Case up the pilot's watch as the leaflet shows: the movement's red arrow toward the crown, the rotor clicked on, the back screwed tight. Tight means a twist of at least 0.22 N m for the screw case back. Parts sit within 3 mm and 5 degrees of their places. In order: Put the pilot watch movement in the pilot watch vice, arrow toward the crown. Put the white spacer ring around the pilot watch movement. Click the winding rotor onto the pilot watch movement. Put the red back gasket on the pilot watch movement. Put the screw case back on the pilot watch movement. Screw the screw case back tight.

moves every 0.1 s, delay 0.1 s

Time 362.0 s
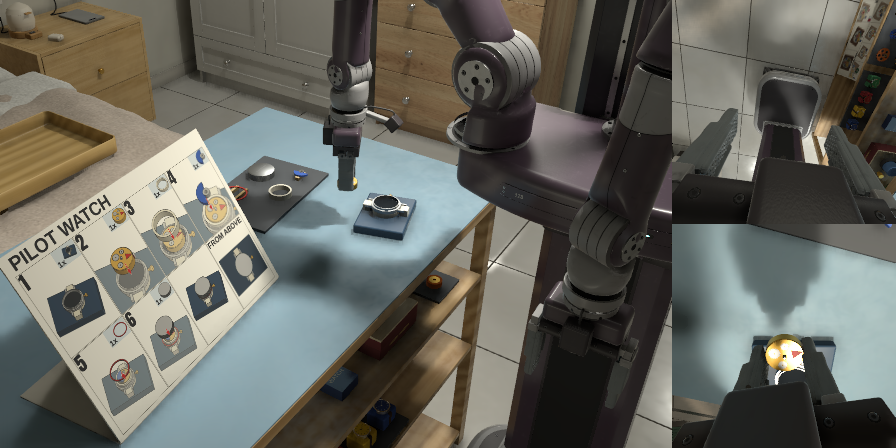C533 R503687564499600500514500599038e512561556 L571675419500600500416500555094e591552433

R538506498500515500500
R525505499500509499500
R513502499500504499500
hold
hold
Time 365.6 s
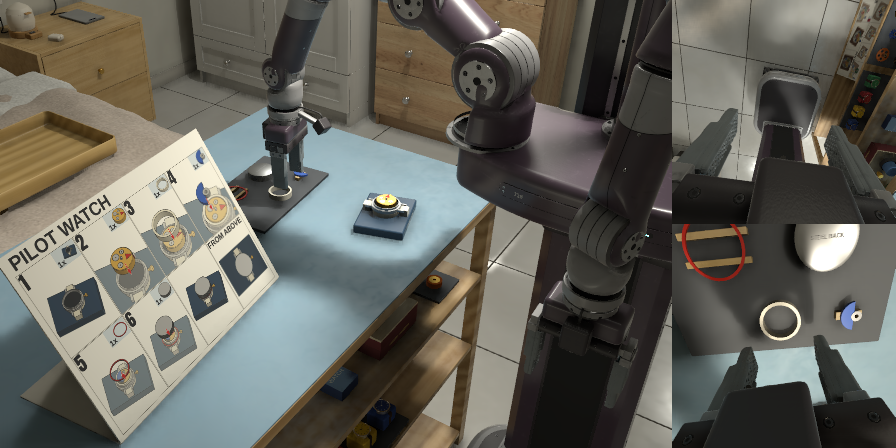C533 R469694581501600500538500592062e498578559 L571675420500600500416500555094e592552433

hold
R500500500
hold
hold
hold
R501508499500500501500
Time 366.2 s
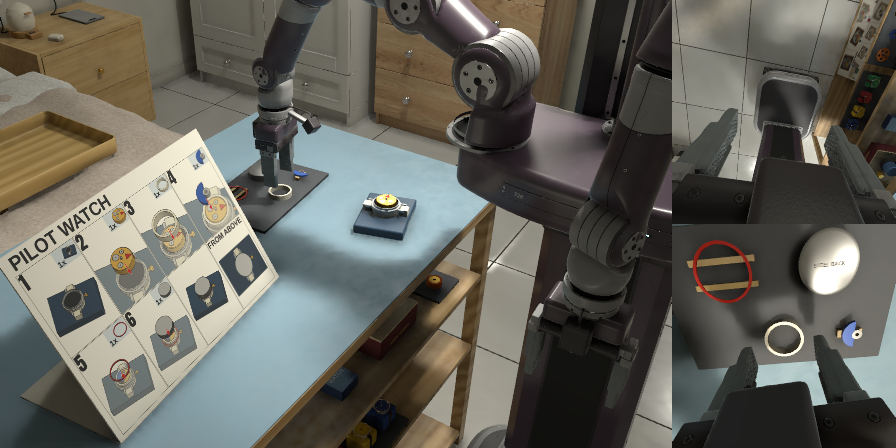C533 R465695583500600500538500592062e497580559 L571675419500600500416500555094e592552433

R501518499
R501520500
R501516500
R501508500
hold
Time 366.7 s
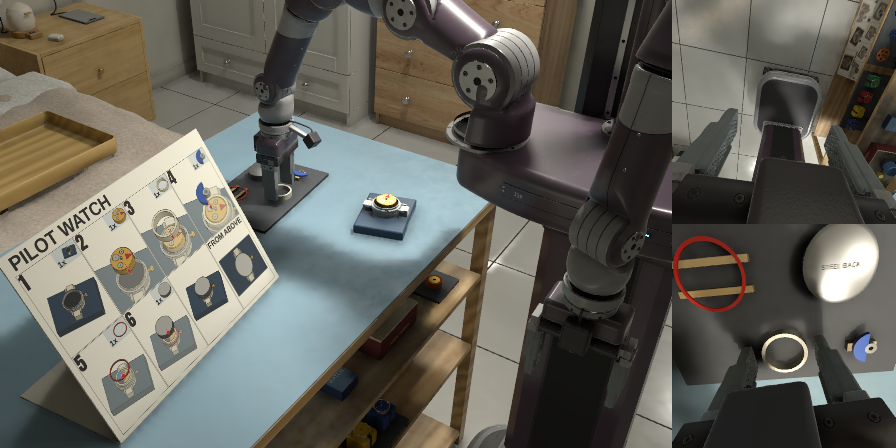C533 R465703583500600500538500592062e495586560 L571675420500600500416500555094e592552433

hold
hold
R501499500500500500475
hold
hold
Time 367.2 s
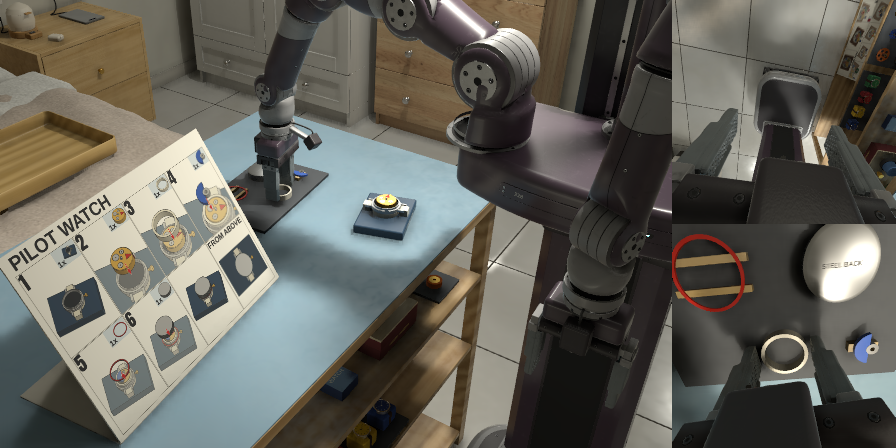C533 R465703583500600500538500592047e495587560 L571675419500600500416500555094e592552433

hold
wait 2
R501487499
R503474498
R516468493
R531472488
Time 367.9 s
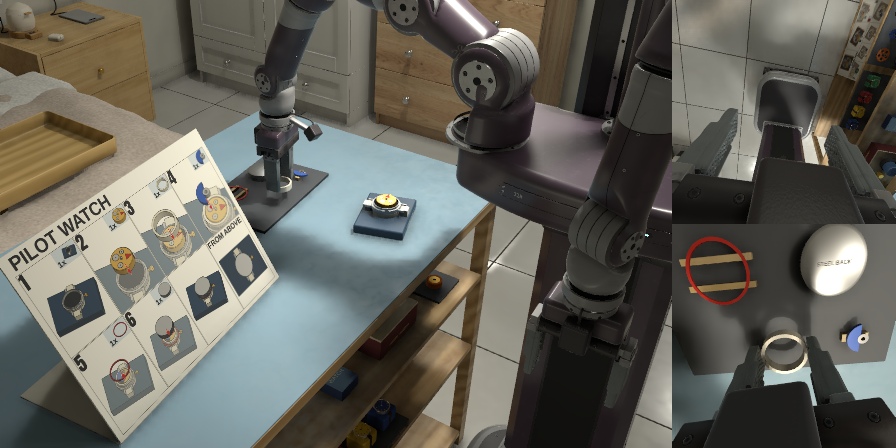C533 R466697582499600500538500592047e496582559 L571675420500600500416500555094e592552433

R543481483
R550490481
R552495480
R553496480499501499500
R553496479
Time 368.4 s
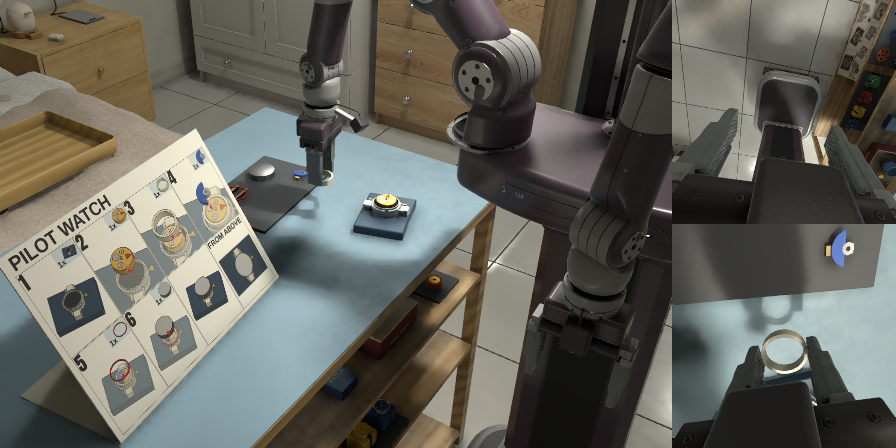C533 R490689574499600500538500592047e506567558 L571675420500600500416500555094e592553433

R552497479500501499500
R550501481
R546505482
R535506485
R524505489
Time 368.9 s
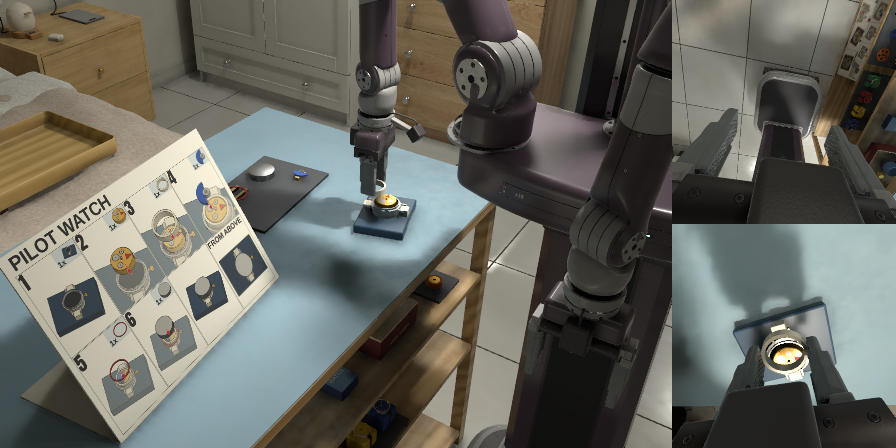C533 R515690564499600500539500592047e517563561 L571675419500600500416500555094e591553433

R512503495
hold
hold
R501499499
hold
hold
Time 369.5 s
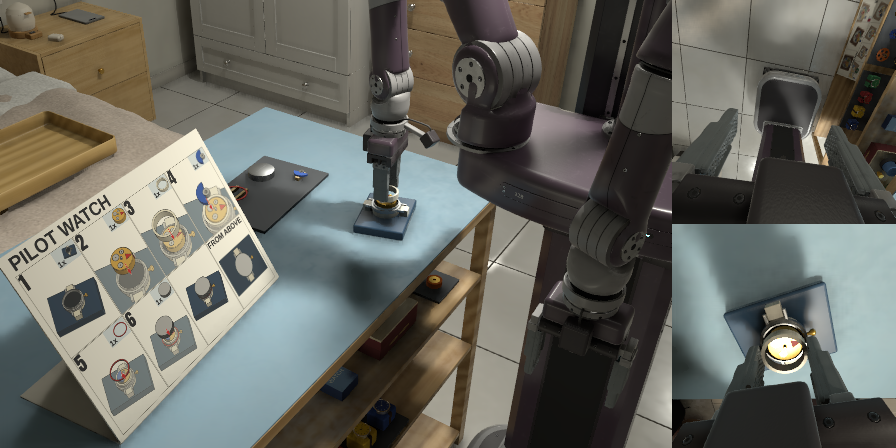C533 R520691563500600500539500592047e520564563 L571675420500600500416500555094e591552433

R502502501499500496500e492503506 Le501500500
R501504501497500493500
R500505500497500494500
R500505499498500496500
R502503499499500498500
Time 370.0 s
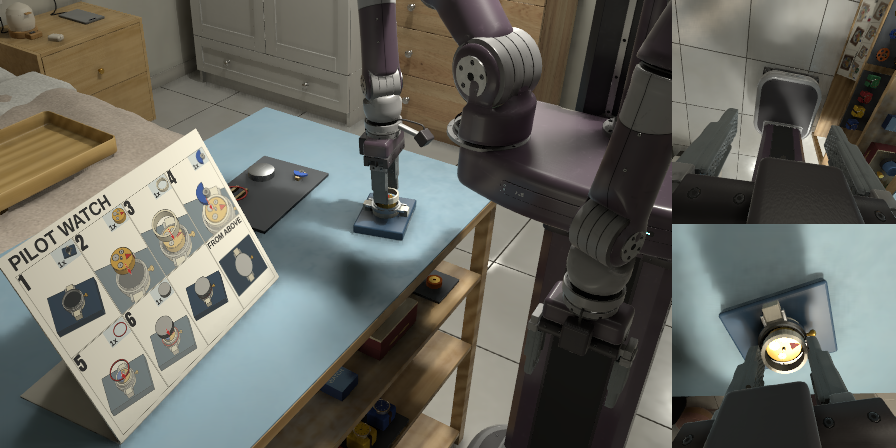C533 R520693563508600496540500592047e515566566 L571675420500600500416500555094e592553433

R503502498
R502502499
R500502499
R498501500
R497501501
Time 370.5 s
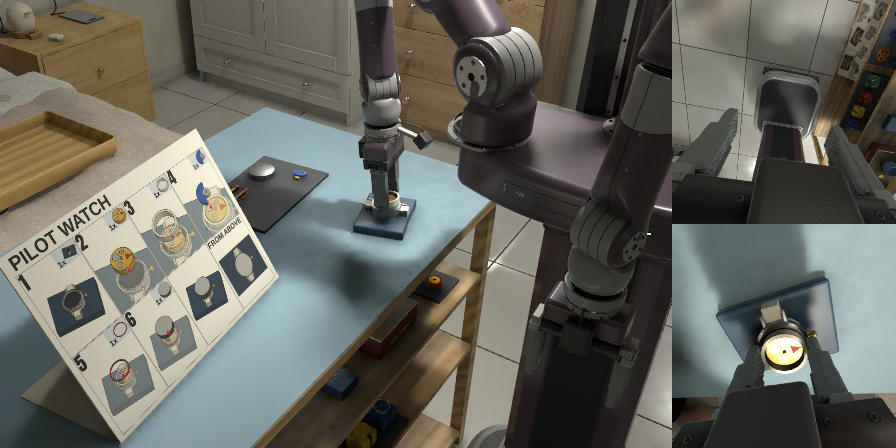C533 R520695563509599496540500592047e513568567 L571675419500600500416500555094e592553433

R498500502501500502500
R500499501502500504500
R500499502503500506500
R500500501504500508500
R500500500
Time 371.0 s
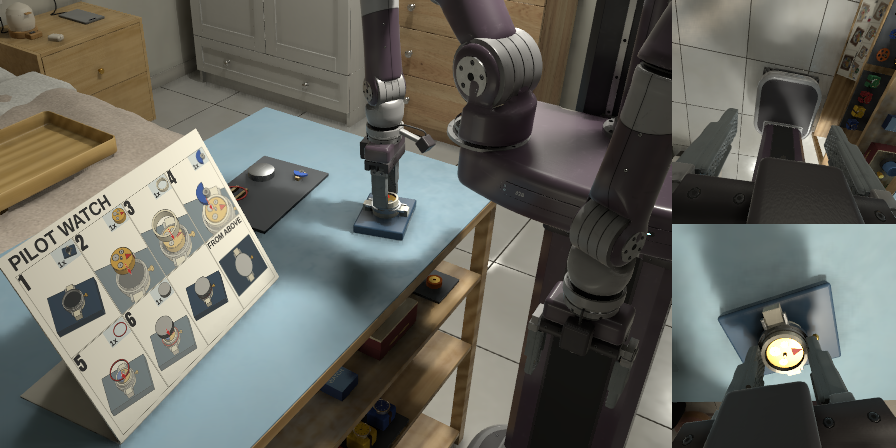C533 R520695563503600498539501592047e516568565 L571675419500600500416500555094e592553433

hold
hold
hold
R500500500
R501501500
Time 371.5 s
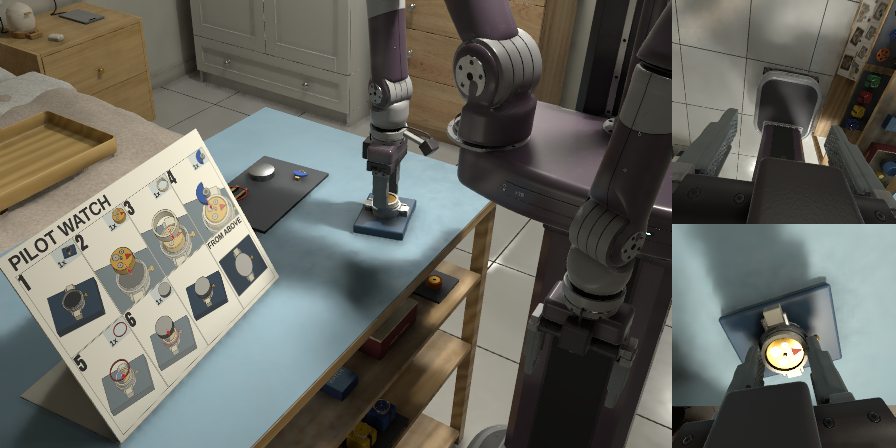C533 R519695563500600500539500592047e519568564 L571675420500600500416500555094e592553433

R501502500
R501502500500500501514
R500501500500500500511
hold
hold
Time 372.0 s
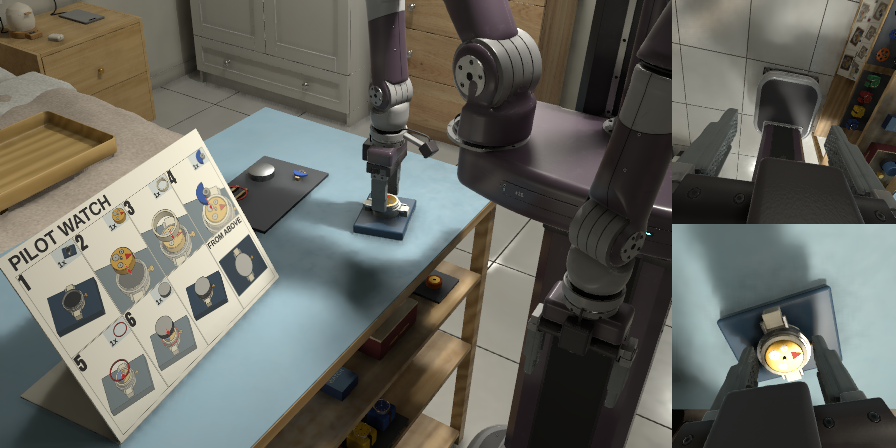C533 R519696563500600500539500592058e519569564 L571675420500600500416500555094e592553433

R501497499
R500489501
R496481505
R485485514500501500500
R474494523500502500500
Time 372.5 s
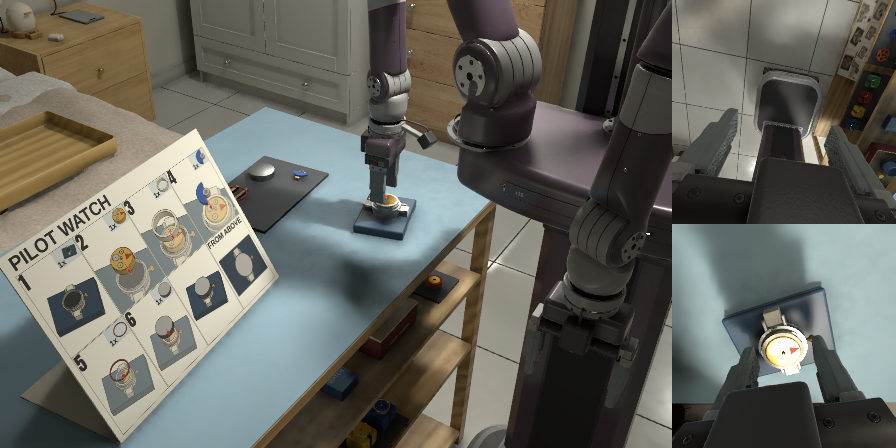C533 R518691564500600500540500592058e520565562 L571675420500600500416500555094e592553433

R467501530500502500500
R464503533500502501500
R463503533500502501500
R463502533500502501478
R463502533501502500500
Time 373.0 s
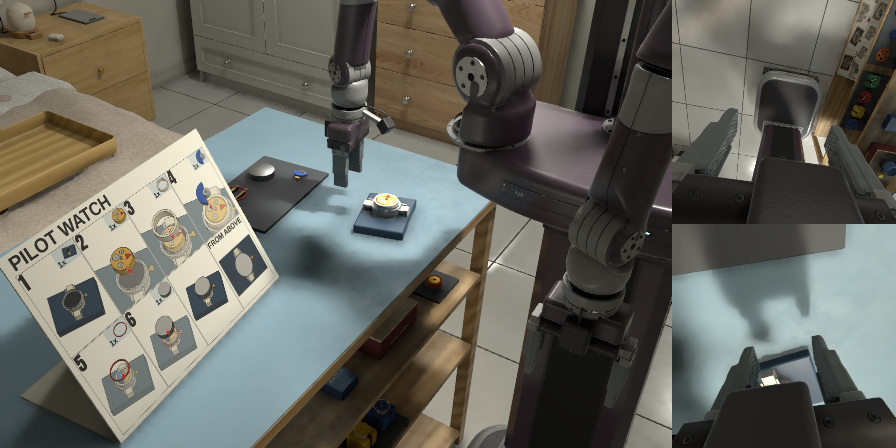C533 R499692581500600499543501590058e514568564 L571675420500600500416500555094e592553433

R463502533501502500500
R464503533
R466503531500502501500
R472502525
R481501518501501501500
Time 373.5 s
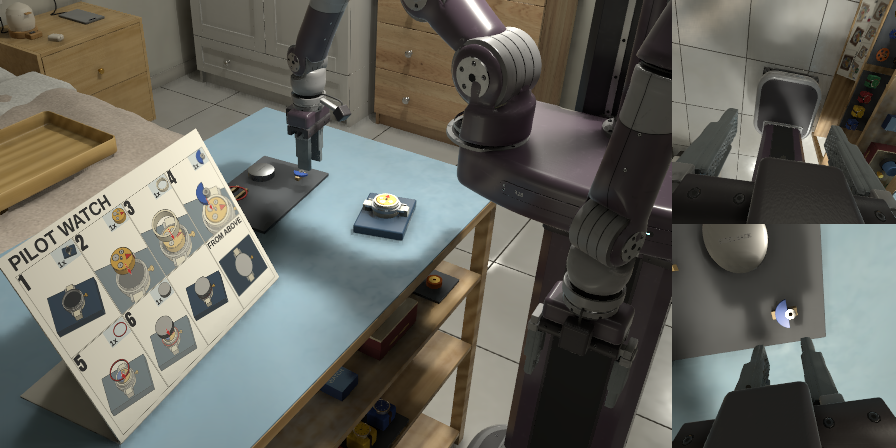C533 R479694597501600499546501589036e507579568 L571675420500600500416500555094e592553433

R490500510
hold
hold
hold
R501508500
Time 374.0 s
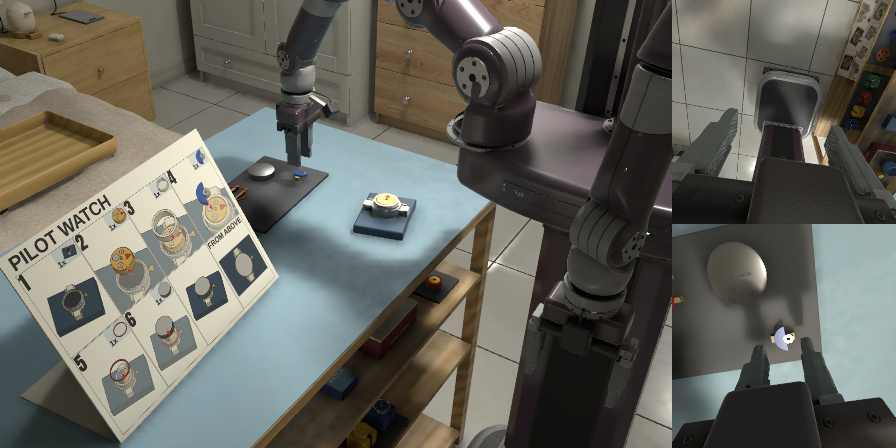C533 R475694601500600500547500588036e505583569 L571675420500600500416500555094e592553433

R501517500
R500519499
R500514499
R501507499
hold
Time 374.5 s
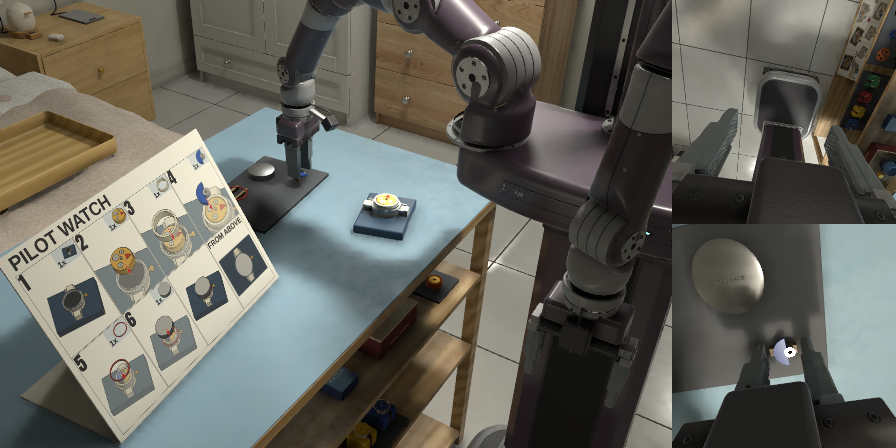C533 R475702601500600500547500588036e504589570 L571675420500600500416500555094e592553433

hold
hold
R500499500500500500491
hold
hold
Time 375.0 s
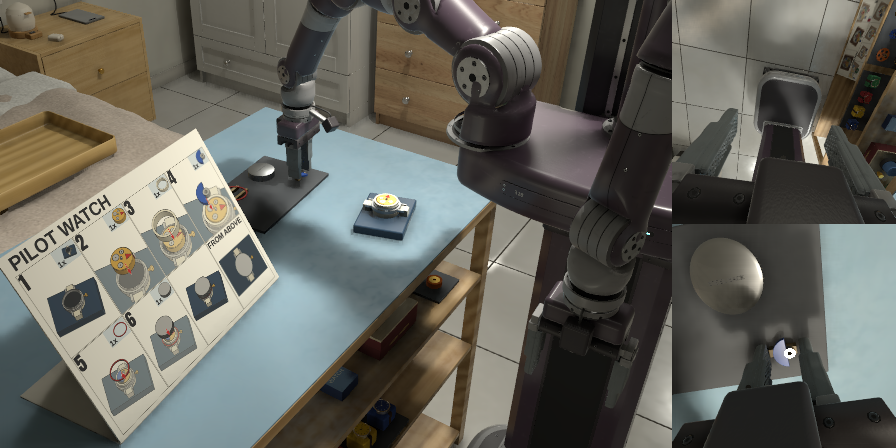C533 R475702601500600500547500588027e504590570 L571675420500600500416500555094e592553433

hold
hold
R501500499
R501502499
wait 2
R501499500500500500487
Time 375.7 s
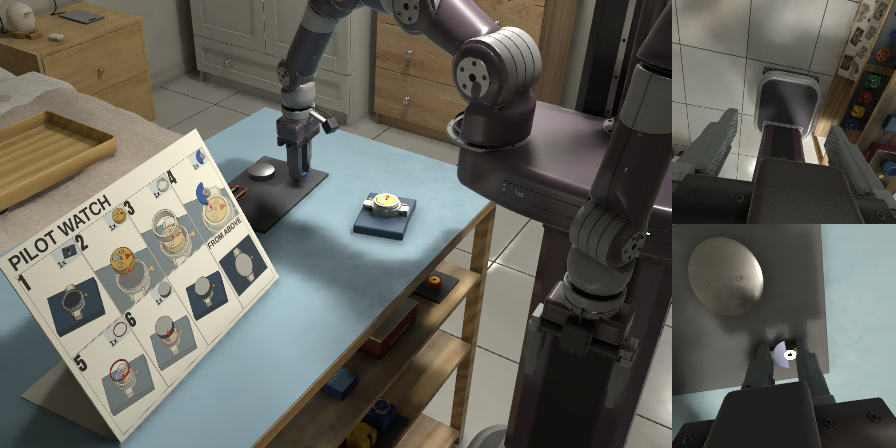C533 R475703601500600500547500588027e504590570 L571675420500600500416500555094e592553433

hold
hold
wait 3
R501486499
R504474497
R515471487500498500500
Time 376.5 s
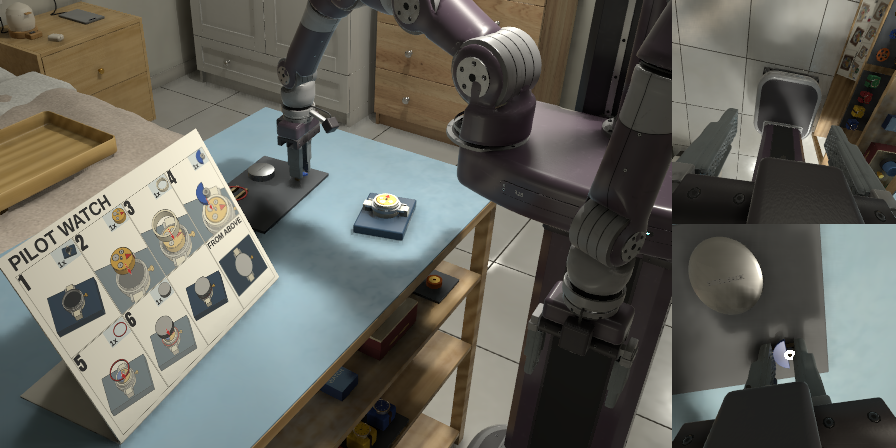C533 R475701601500600500547500588023e504588570 L571675420500600500416500555094e592553433

R527475475500496500500
R536483467500495500500
R540491463499494500500
R541494462499494499500
R540494462499494499500
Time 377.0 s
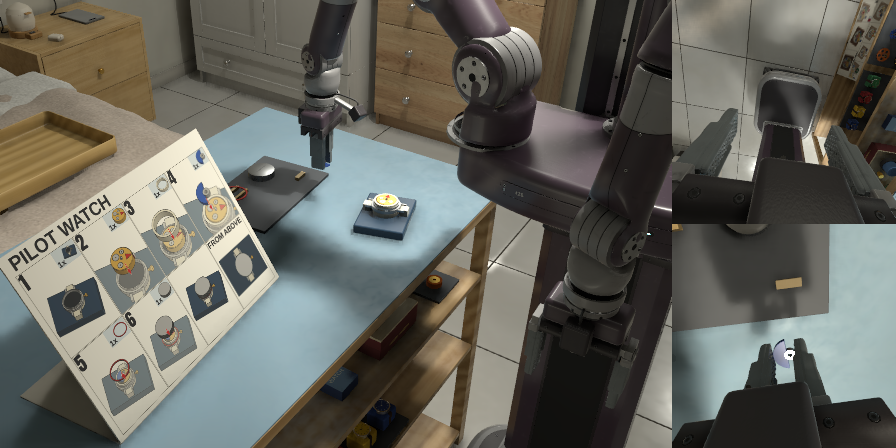C533 R489691588499600501540500592023e511571565 L571675419500600500416500555094e592553433

R541495461500494499500
R542497461500494499500
R541501463499495499500
R537505467499496500500
R527506475
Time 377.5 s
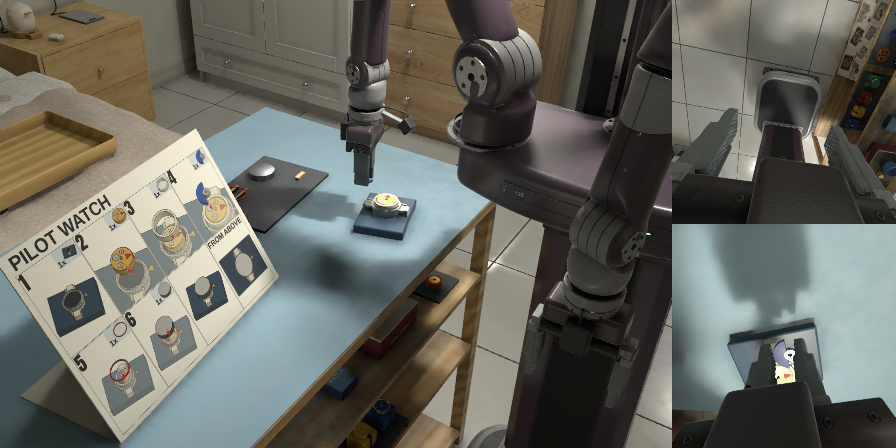C533 R511689569500600500531500595023e518563560 L571675419500600500416500555094e592553433

R518504483500499500500
R509502492
hold
R501499499
hold
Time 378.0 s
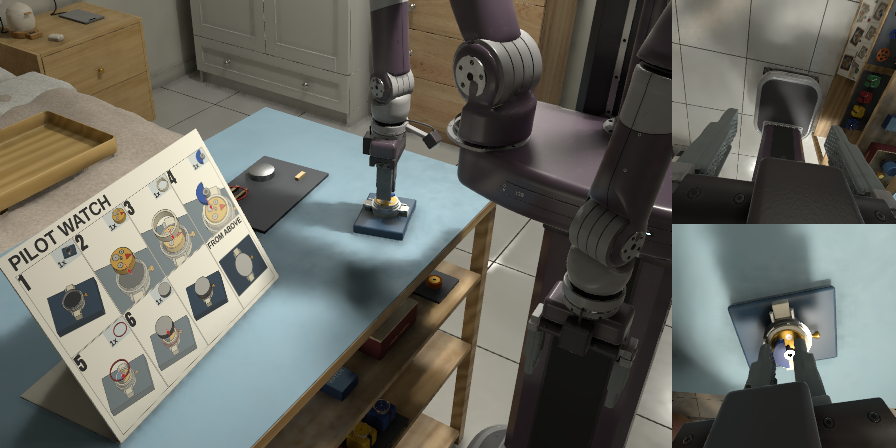C533 R519692562500600500528500596023e520565561 L571675420500600500416500555094e592553433

R501500499
R501505499500499500500
R501509498
R501508498
R501504500
R501501500
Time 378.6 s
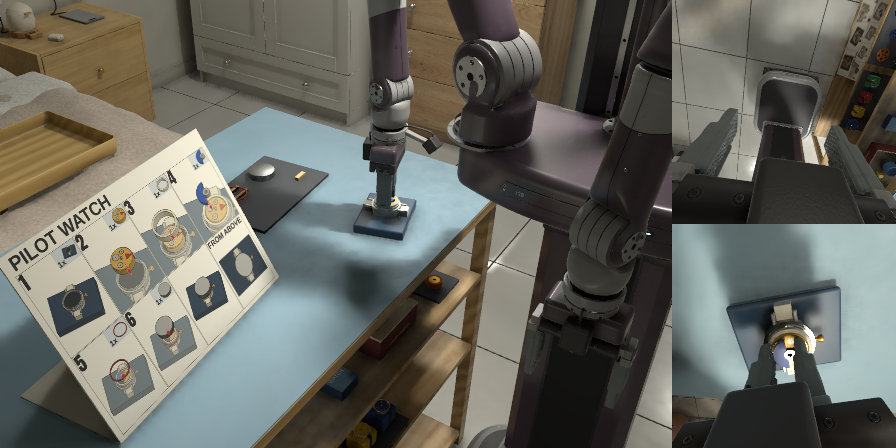C533 R519695561500600500528500596023e519567562 L571675420500600500416500555094e592553433

hold
hold
hold
R501500499500500500514
R501500499500500500511
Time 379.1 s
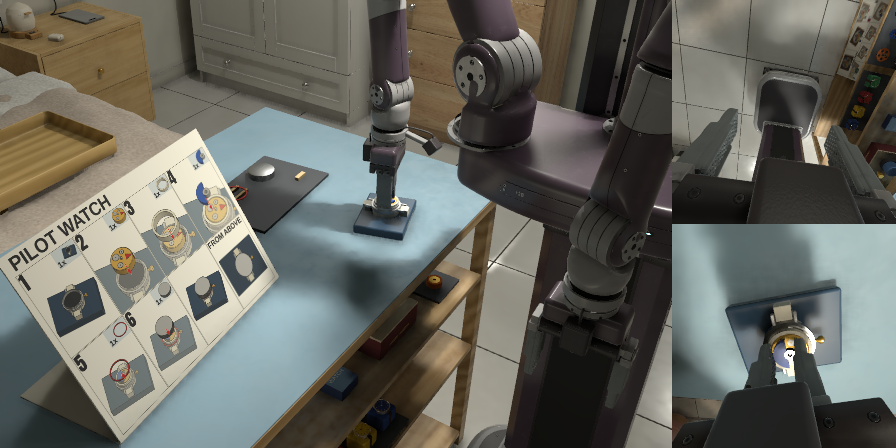C533 R519695561500600500528500596025e519568562 L571675420500600500416500555094e592553433

hold
hold
R499494500
R496484501500499500500
R486482504500494500534
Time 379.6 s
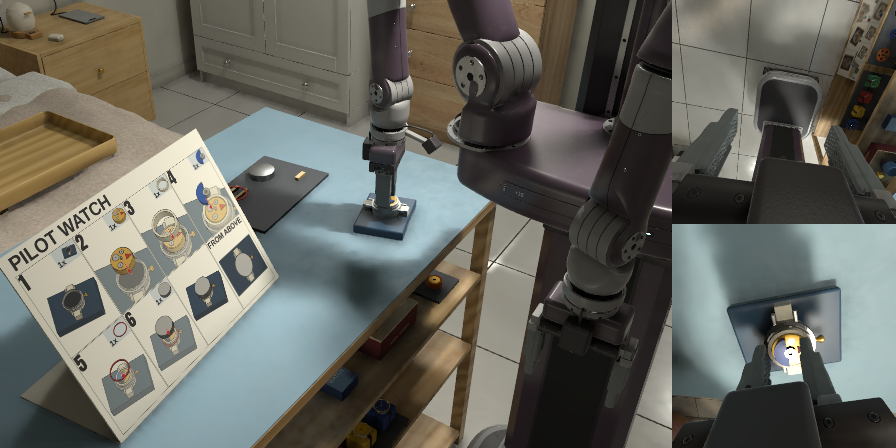C533 R519693561500600500527500596034e519567561 L571675420500600500416500555094e592553433

R470490508500488500500
R457498512500484500500
R451502513500482500500
R451503513500482500500
R451503512500482501500
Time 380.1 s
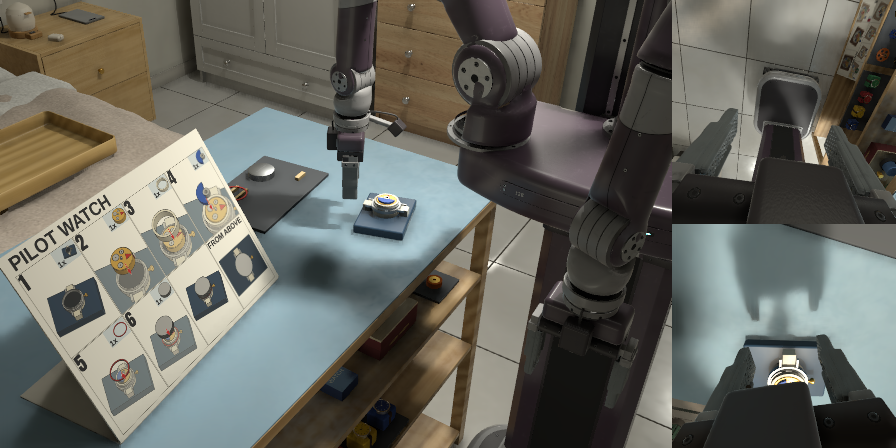C533 R499690566500600500503500600068e512564556 L571675420500600500416500555094e592553433

R452503511500482501500
R452503512500482501500
R451504512500482501500
R451504513500482501500
R451504513500482501500
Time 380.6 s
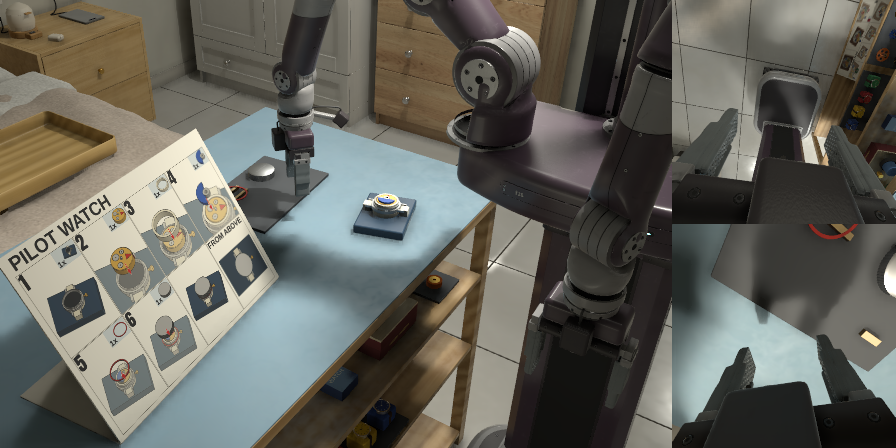C533 R473693572500600500470500595068e501572554 L571675419500600500416500555094e592553433

R451504513500482501500
R453504513500483501500
R455503513501484501500
R462502511501486501500
R473502508501489501500
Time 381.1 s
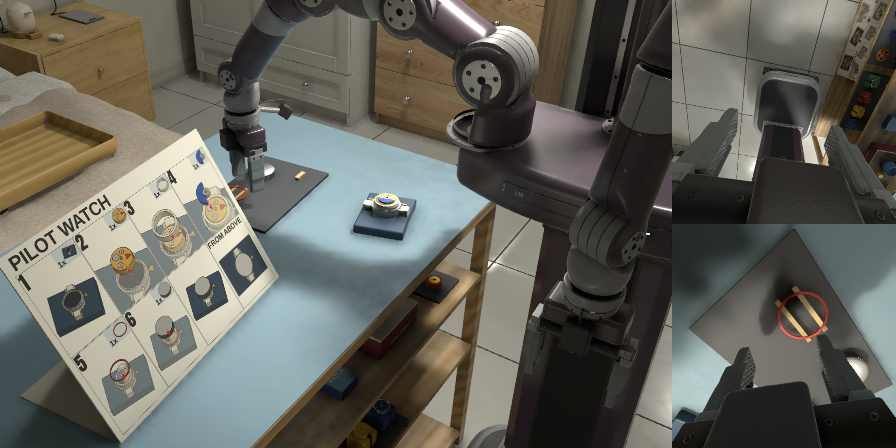C533 R448695578501600500442501581068e491587553 L571675420500600500416500555094e592553433

R484501505500494501500
R494500502500498501500
hold
hold
hold
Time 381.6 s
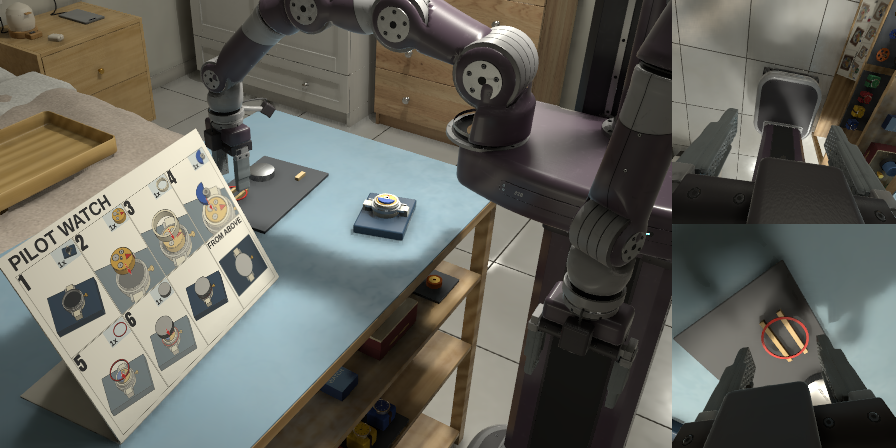C533 R442695580500600500436500577068e488594553 L571675419500600500416500555094e592553433

hold
hold
R501499501
hold
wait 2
R501508500
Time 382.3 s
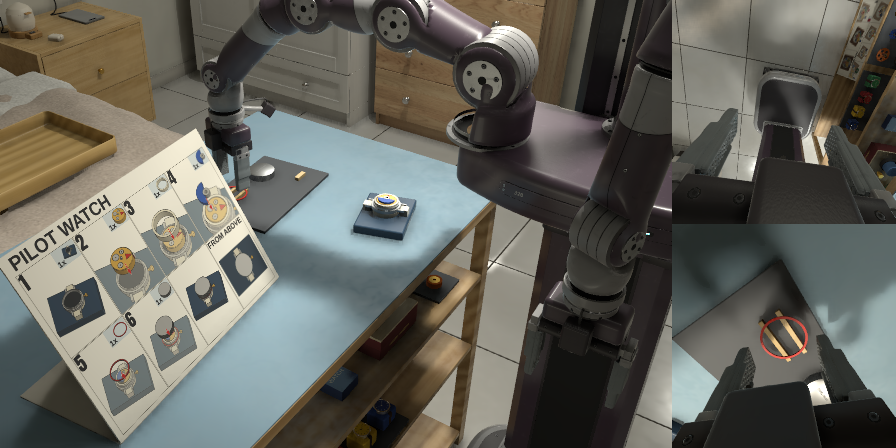C533 R442695580500600500436500577068e488594553 L571675419500600500416500555094e592553433

R501516500
R500518500
R500515500
R501509499
hold
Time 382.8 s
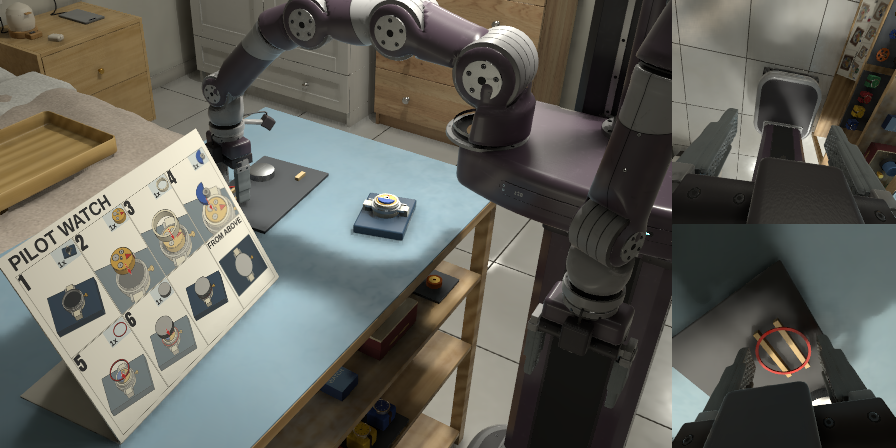C533 R441703580500600500436501577068e487601554 L571675420500600500416500555094e592553433

hold
hold
hold
R501499500500500500497
R501499500500500500496
R501499500500500501508
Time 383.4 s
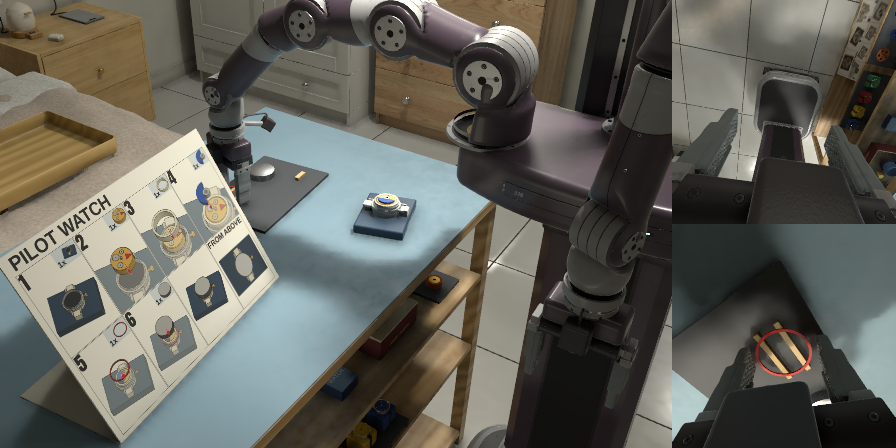C533 R441704580500600500436500577068e487601553 L571675419500600500416500555094e592553433

R501499500500500501497
hold
R501498499500500500497
hold
R502499500500500500497
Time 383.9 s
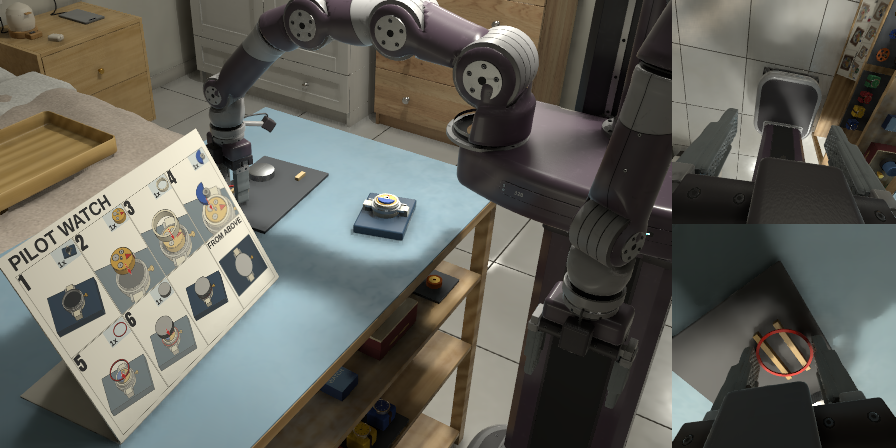C533 R441703580500600500436500577058e487601554 L571675419500600500416500555094e592553433

hold
R501499500
R501499500500500500496
R501499499500500500508
hold
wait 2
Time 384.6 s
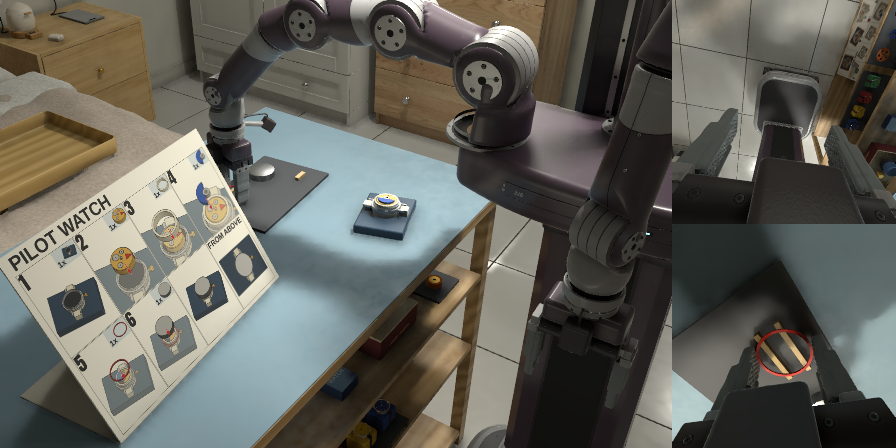C533 R441704580500600500436500577058e487601553 L571675419500600500416500555094e592553433

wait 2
R501487500500500500504
R504475499
R519473496500501500500
R537478492500502500500
R548485489500503499500
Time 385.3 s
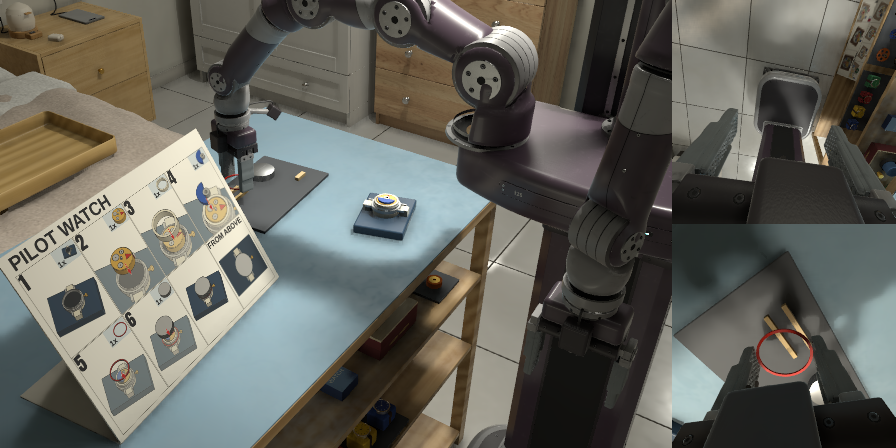C533 R446695579499600500437499577057e489592553 L571675419500600500416500555094e592553433

R552491488500503499500
R553495487499503499500
R553496488499503499500
R553497488500503499500
R553497488500503499500
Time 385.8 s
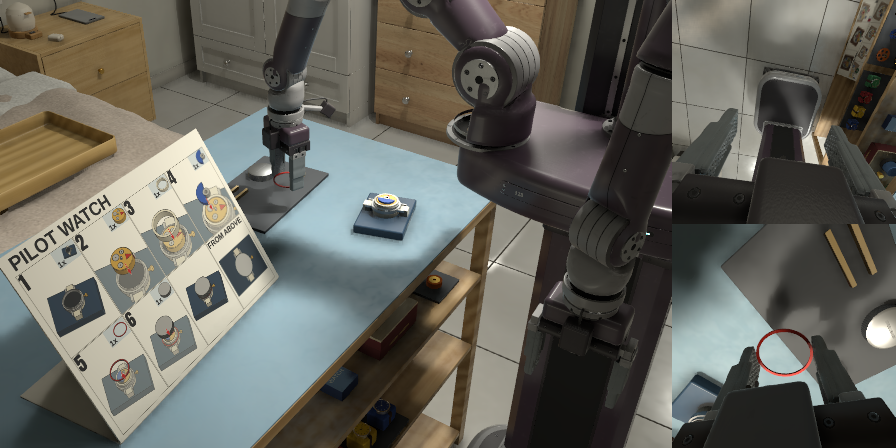C533 R473692573499600500441499581057e500574554 L571675419500600500416500555094e592553433

R554497487500503499500e518483506 Le501500500
R554497487499503499500
R554497487499503499500
R553498487500503499500
R552502486500503499500
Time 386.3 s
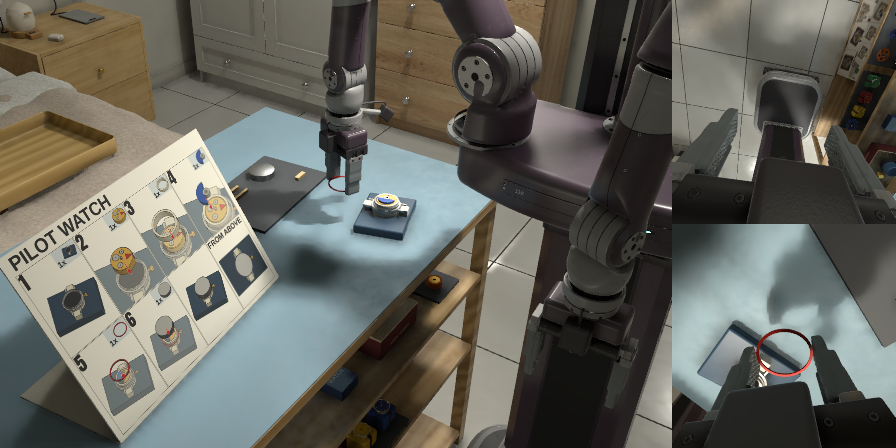C533 R501690567499600500445500584057e511565557 L571675420500600500416500555094e592553433

R547505487
R535505490500501500500
R523504494500501500500
R511502497
R504501499
